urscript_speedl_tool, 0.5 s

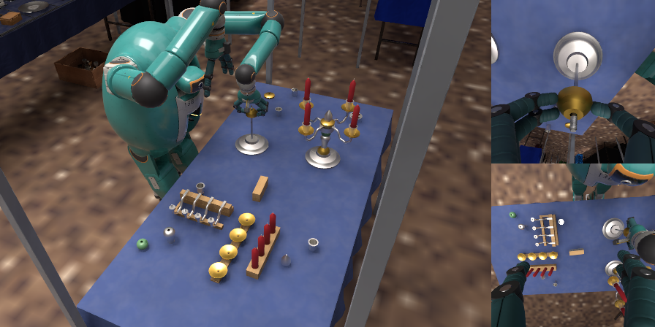R -97 664 1154, 0 100 0, 40 0 92, 126, tips 0 -75 146, 12 74 147, -12 74 147. L 13 958 1404, 11 94 33, -98 5 19, 41, tips 0 32 130, 12 -27 131, -12 -25 131. Base. Camera 1883, -1 66 75, 100 2 0

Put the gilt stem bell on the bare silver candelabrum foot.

speedl(in_tool([0.000, 0.000, 0.000, 0.00, 0.00, 0.00]), a=5) # right
rq_move(0) # right
set_thumb([0.000, 0.000, 0.000]) # right
set_index([0.000, 0.000, 0.000]) # right
set_middle([0.000, 0.000, 0.000]) # right
speedl(in_tool([0.044, 0.007, 0.108, 0.00, 0.00, 0.00]), a=5) # left
rq_move(202) # left
set_thumb([0.000, 0.000, 0.000]) # left
set_index([0.000, 0.000, 0.000]) # left
set_middle([0.000, 0.000, 0.000]) # left
set_base([0.000, 0.000, 0.000])
